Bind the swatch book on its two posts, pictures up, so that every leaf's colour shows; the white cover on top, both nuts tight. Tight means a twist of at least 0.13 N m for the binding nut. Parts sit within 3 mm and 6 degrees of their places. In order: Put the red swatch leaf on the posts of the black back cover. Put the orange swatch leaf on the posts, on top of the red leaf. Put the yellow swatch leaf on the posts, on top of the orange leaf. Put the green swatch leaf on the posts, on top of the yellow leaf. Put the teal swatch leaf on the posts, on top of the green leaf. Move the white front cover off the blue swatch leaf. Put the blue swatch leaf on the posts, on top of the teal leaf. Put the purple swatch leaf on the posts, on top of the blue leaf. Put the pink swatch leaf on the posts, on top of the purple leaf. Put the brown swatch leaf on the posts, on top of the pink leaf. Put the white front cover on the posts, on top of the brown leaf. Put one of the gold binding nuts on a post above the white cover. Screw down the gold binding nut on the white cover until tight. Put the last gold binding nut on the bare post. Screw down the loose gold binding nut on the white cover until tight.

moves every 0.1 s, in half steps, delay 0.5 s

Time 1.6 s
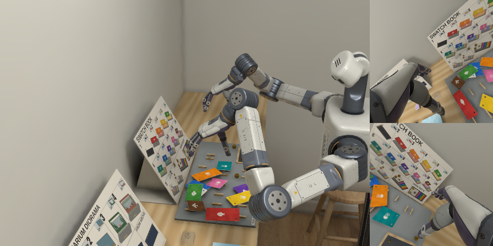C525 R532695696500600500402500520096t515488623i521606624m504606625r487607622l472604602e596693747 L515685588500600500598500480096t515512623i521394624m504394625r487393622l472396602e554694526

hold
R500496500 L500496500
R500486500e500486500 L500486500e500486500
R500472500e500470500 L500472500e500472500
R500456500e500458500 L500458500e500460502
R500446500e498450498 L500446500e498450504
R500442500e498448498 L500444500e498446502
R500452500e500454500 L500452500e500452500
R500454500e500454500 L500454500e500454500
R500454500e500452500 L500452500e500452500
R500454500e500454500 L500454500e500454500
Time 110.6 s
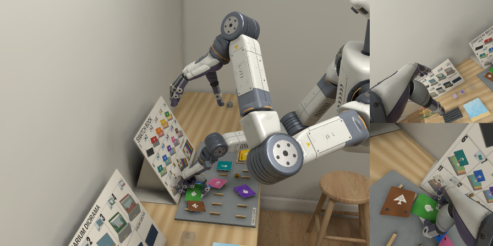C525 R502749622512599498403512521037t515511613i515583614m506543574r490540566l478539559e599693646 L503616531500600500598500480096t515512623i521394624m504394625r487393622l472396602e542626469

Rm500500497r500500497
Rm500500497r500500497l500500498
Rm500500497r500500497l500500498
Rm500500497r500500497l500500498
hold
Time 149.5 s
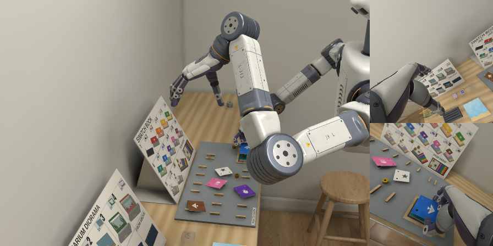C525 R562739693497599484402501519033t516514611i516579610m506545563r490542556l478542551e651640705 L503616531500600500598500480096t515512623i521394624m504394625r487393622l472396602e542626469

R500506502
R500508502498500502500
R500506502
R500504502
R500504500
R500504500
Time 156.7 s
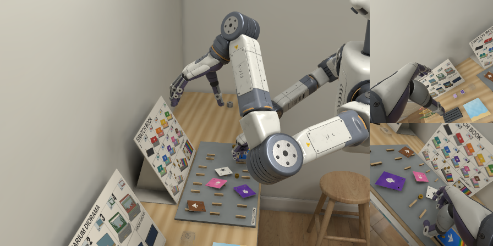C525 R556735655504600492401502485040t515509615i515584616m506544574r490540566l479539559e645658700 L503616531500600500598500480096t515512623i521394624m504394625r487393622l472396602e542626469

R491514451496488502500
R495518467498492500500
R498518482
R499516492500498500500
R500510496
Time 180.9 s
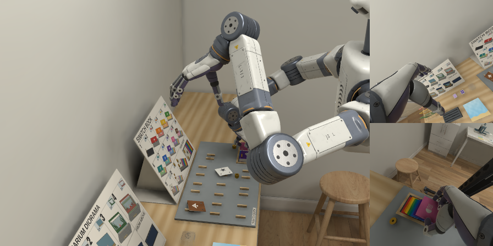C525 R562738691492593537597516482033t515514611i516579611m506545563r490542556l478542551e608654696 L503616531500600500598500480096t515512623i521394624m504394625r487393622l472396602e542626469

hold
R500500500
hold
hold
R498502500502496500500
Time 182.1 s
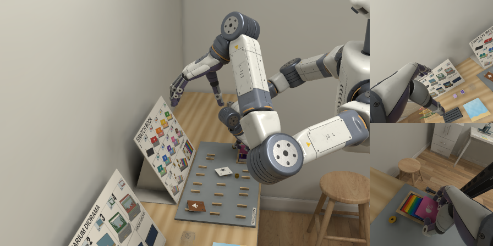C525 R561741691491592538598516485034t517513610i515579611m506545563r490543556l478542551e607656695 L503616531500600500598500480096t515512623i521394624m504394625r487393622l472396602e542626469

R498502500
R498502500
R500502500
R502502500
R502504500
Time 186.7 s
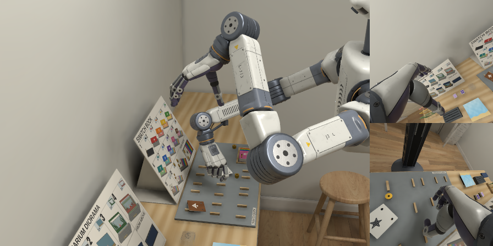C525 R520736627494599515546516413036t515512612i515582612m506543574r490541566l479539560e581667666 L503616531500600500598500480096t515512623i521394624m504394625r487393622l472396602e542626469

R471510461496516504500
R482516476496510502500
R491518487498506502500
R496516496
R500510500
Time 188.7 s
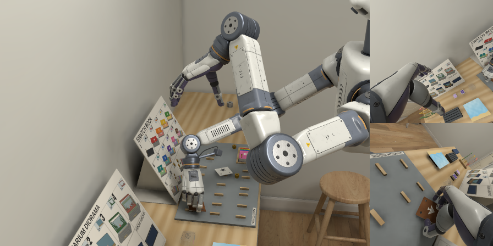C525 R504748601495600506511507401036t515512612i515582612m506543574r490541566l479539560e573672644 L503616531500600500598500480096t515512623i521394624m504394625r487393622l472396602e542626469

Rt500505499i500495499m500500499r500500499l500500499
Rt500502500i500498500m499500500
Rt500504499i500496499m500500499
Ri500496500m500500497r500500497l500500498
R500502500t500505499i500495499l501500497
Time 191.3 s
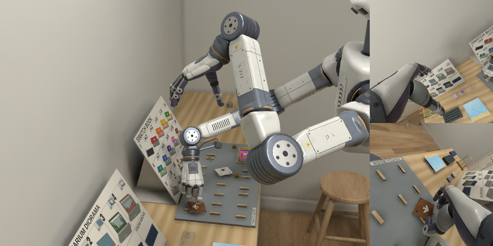C525 R504740601495600506511507401030t516516607i516578608m506544574r490540566l479539559e573670648 L503616531500600500598500480096t515512623i521394624m504394625r487393622l472396602e542626469

R505526492506498499500
R503532492508500501500t500498502
R501532494506498501500t500499501
R500532498
R498524500502500500500
R498516500
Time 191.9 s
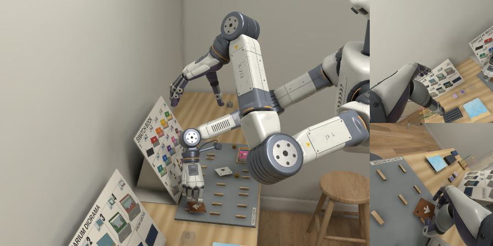C525 R504742601495600508512509401035t515512611i515582613m506544574r490540566l479539559e573671646 L503616531500600500598500480096t515512623i521394624m504394625r487393622l472396602e542626469

R498508502
hold
hold
hold
Rt500502500i500499500
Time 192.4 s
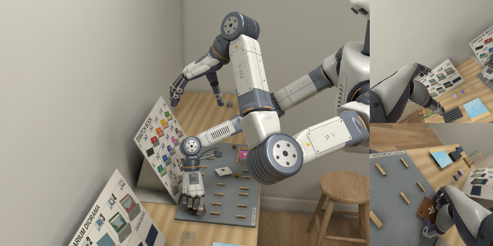C525 R504749600495599512513512402036t515511612i515582613m506544574r490540566l479539559e572671642 L503616531500600500598500480096t515512623i521394624m504394625r487393622l472396602e542626469

R500502500t500505499i501495499m500500499r500500499l500500499
Rt500508499i501493499m500500497r500500497l500500497
Rt500506499
Ri500496499m500500497r500500497
Ri500496499m500500497r500500497l501501498
Rt500507499i500495499m500500497l501501498
Rt500508499i501494499m500500497r500500497l501501498
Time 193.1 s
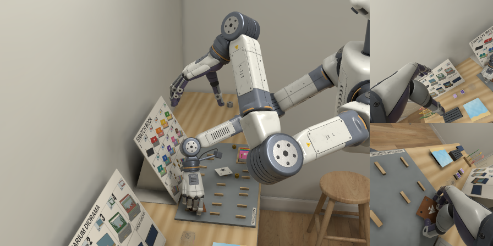C525 R504749600495599512513512402034t515513611i516580612m506544574r490540566l479539559e572671641 L503616531500600500598500480096t515512623i521394624m504394625r487393622l472396602e542626469

Rm500500497r500500497l500500498
R500500500
R500492500m500500497r500501497l500500498
R500482500
R500472500
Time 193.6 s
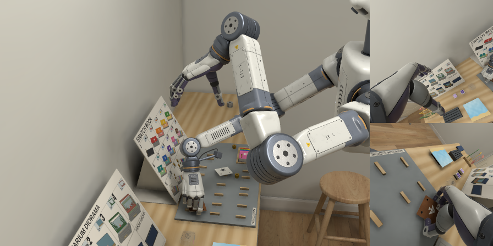C525 R504749600495599512513512402033t515513611i515579612m506544569r490540561l479540555e572671641 L503616531500600500598500480096t515512623i521394624m504394625r487393622l472396602e542626469

R498466502m500501498r499501499l500501499
R498466500e496486518
R498470500e497486516
R500482500t501507499r500501499l500501499
R502490500
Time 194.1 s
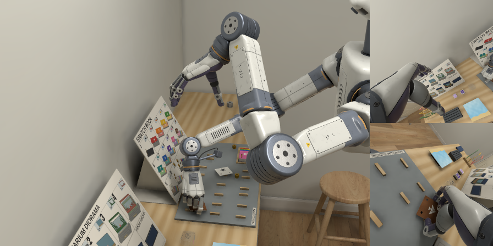C525 R504747600495599512513512402033t515514611i516579612m506544564r491541557l479540552e572671643 L503616531500600500598500480096t515512623i521394624m504394625r487393622l472396602e542626469

hold
hold
hold
R502490502
R505480507498504500500
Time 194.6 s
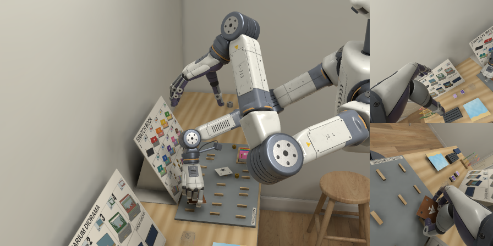C525 R504740600495599512513512402034t515514611i516579612m506545563r490542556l478542551e572669647 L503616531500600500598500480096t515512623i521394624m504394625r487393622l472396602e542626469

R516474524498514500500
R528478545496528500500
R544488568496542500500
R554496587494552501500
R563500598494560501500
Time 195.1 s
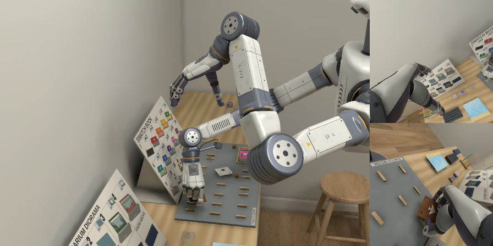C525 R504738601495599511512512401034t515513611i516579612m506545563r490543556l478542551e572669649 L503616531500600500598500480096t515512623i521394624m504394625r487393622l472396602e542626469

R567498603492564499500e615500605
R568500607494566499500
R566502609494564499500
R566502607494564497500
R568502607496566498500
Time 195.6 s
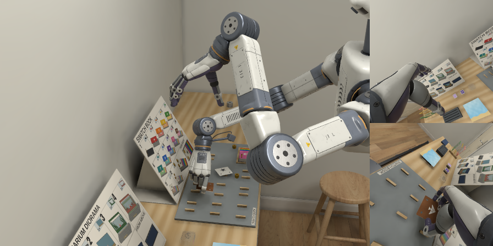C525 R515735617498600509476508403034t515513611i516579612m506545563r490543556l478542551e591673671 L503616531500600500598500480096t515512623i521394624m504394625r487393622l472396602e542626469

R568502607496566496500
R567502605496566496500
R566500607496566496500
R566502607499566494500
R567500603501564494500
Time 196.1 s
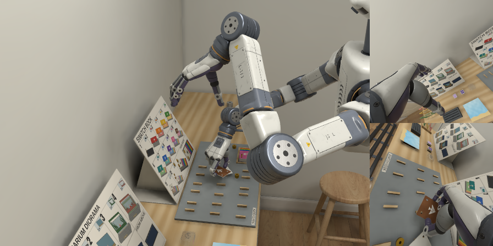C525 R532735644503600504428505430034t515513611i516579612m506545563r490543556l478542551e619668691 L503616531500600500598500480096t515512623i521394624m504394625r487393622l472396602e542626469

R565500598501560494500
R558498588501554494500
R549500577501548494500
R539502560500538496500
R530506547500530496500
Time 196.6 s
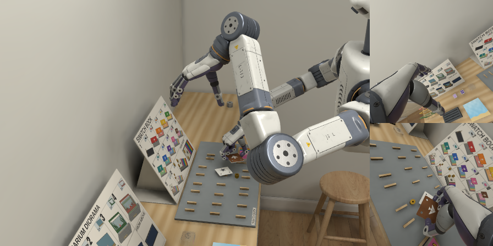C525 R548735669507600499403507479034t515513611i516579612m506545563r490543556l478542551e641656701 L503616531500600500598500480096t515512623i521394624m504394625r487393622l472396602e542626469

R519510532500520496500
R512516519500512498500
R505520509
R502522502
R500516500
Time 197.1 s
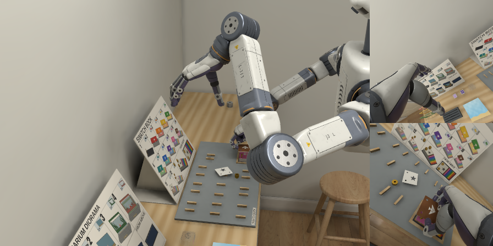C525 R560735687510599496402511516034t515513611i516579612m506545563r490543556l478542551e650646704 L503616531500600500598500480096t515512623i521394624m504394625r487393622l472396602e542626469

R500510502
Rt502508499i500494499
R500502500
hold
hold
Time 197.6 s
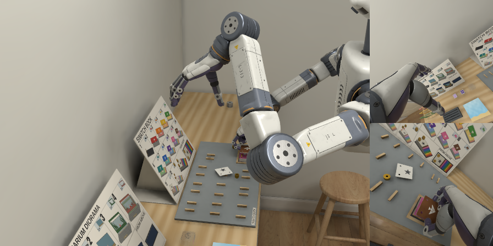C525 R561740689511599495403512521034t515513611i516579612m506545563r490543556l478542551e650648703 L503616531500600500598500480096t515512623i521394624m504394625r487393622l472396602e542626469

R498502500502500502500
R498502498504498502500
R498504498504498502500
R498504500
R500506500500500502500
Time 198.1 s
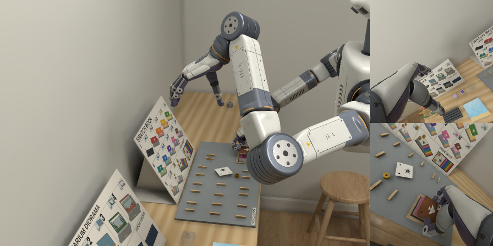C525 R561740690511599495403511521033t516514611i515579612m506545563r490543556l478542551e650648703 L503616531500600500598500480096t515512623i521394624m504394625r487393622l472396602e542626469

hold
hold
R500502502
R500504500t500507498
R500504500
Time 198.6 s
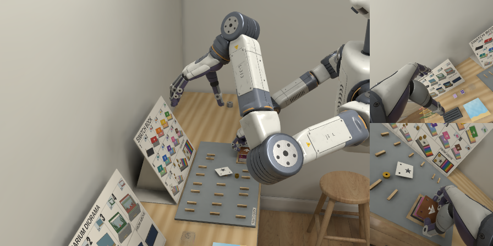C525 R561741689509600497403509520033t516514611i515579612m506545563r490543556l478542551e650649702 L503616531500600500598500480096t515512623i521394624m504394625r487393622l472396602e542626469

hold
R502502500
R502504500
R500504502
R500504502
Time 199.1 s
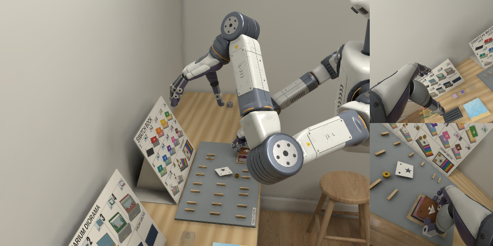C525 R561742689509600497403509520034t516513611i515579612m506545563r490543556l478542551e650650702 L503616531500600500598500480096t515512623i521394624m504394625r487393622l472396602e542626469

R498504500
hold
hold
hold
R500506500498500502500t499508499i501494499
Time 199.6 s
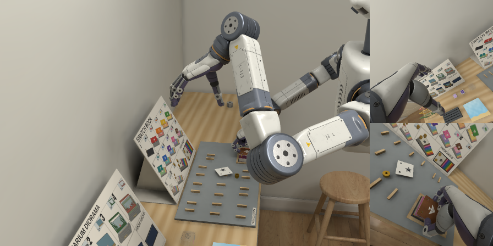C525 R561743690509600497403509520034t516513610i515579612m506545563r490543556l478542551e650650702 L503616531500600500598500480096t515512623i521394624m504394625r487393622l472396602e542626469

R500512502496500502500
R500514500496498502500
R500510500496498502500
R500506500
Rt500501499i500499499
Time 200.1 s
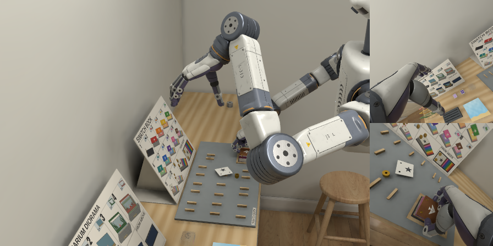C525 R561743690508600497402509520034t516513611i515579612m506545563r490543556l478542551e650651702 L503616531500600500598500480096t515512623i521394624m504394625r487393622l472396602e542626469

Rt500497500i500501500m500500501r500500501l501499501
Rt500497500i500501500m500499502r500500502l501499502
Rt500499500i500499500
Rt501498498i500502497m500499510r500498509l501498508
Rt500497500i499502500
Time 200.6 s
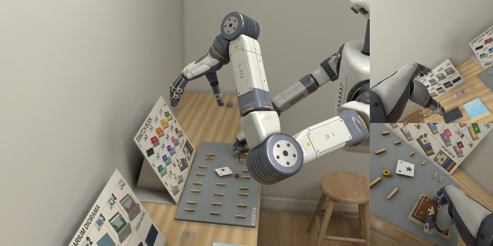C525 R561746690507600494402508519024t515521609i516575611m506545563r490543556l478542551e650652702 L503616531500600500598500480096t515512623i521394624m504394625r487393622l472396602e542626469

Rt500501500i500499500m500500505r500499504l501499504
Rt500498501i500502500m500500503r500500502l500500502
Rt500501499i500499498m500500501l500501500
Rt500502499i500498498m500500498r500500498l500501498
Rt500504499i500496499m500500497
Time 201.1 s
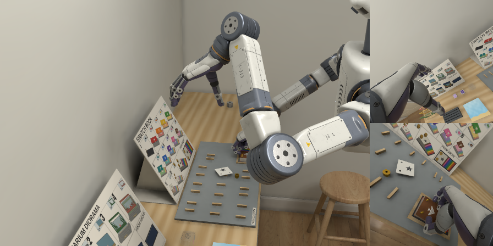C525 R561746690507600494402509519028t516517608i516577609m506543571r490541564l479539558e650652702 L503616531500600500598500480096t515512623i521394624m504394625r487393622l472396602e542626469

Rt501499498i500502499m500500501r500500501l500499501
hold
Rt500497499
Rt499497501i499502501
Rt499493509i500506510
Rt499493510i499505510
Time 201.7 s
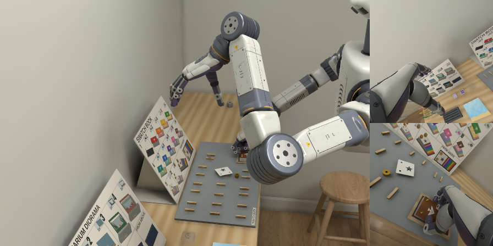C525 R561746690507600494402508519025t516519608i516575608m506543571r491540563l478540557e650652702 L503616531500600500598500480096t515512623i521394624m504394625r487393622l472396602e542626469

Ri500505508
Rt499497504i500502503
Rt499499502
Rt500499501
R500492500
R500480498t501501498i500499497
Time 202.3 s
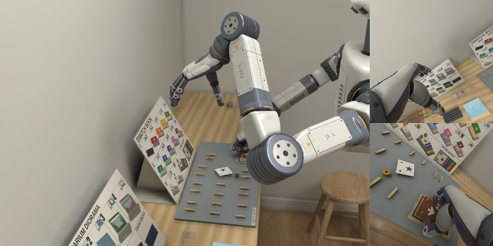C525 R561746690507600494402508519039t515510615i515584617m506544574r491540566l479539559e650652702 L503616531500600500598500480096t515512623i521394624m504394625r487393622l472396602e542626469

R496462496500498500500t500504496i500498498
R489448489498494500500t500505499i500496500m500500499r500500499l500500499
R471452471496484502500t500502496i500498496m500500501r499500500l501500500
R454472452494474503500t500501500i500498499m501500500
R436490432494464503500t500497500i500502498m500500501l500500501
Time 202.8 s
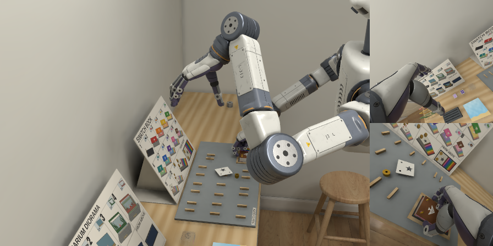C525 R561745690507600494402508519041t515508618i515585619m506544574r491540566l479539559e650651702 L503616531500600500598500480096t515512623i521394624m504394625r487393622l472396602e542626469

R423498421491458505500t500500499i499500500
R419500418491458505500t500504499i500496499m500500499r500500499l500500499
R427500425491462507500t500501499i500500499m499500500r501500500l501500500
R443502440493468505500t500502500i500498499m500500499r500500499l501500499
R456506454495474506500t500498500i500502500m500500501r500500501l500500501
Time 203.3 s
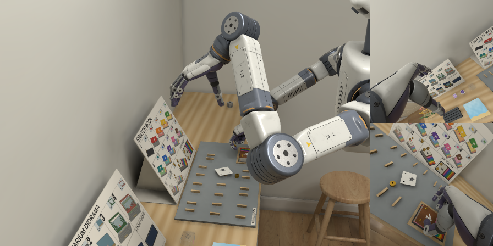C525 R554736683507599492400507506035t515512614i515582615m507544574r490540566l479539559e646650703 L503616531500600500598500480096t515512623i521394624m504394625r487393622l472396602e542626469

R471514467498482504500t500498499i500501499
R482520480498490502500t500499498
R491520489
R496512498t500500499
R498506500
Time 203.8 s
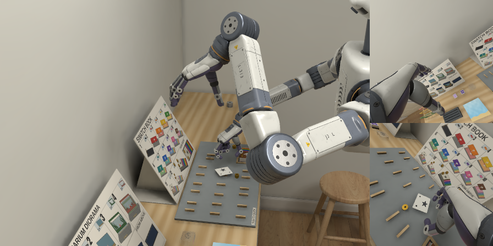C525 R538736665506599488403503475034t515513614i515581614m506544574r490540565l479539559e632662697 L503616531500600500598500480096t515512623i521394624m504394625r487393622l472396602e542626469

hold
hold
hold
R500510500
R500520500498500498500
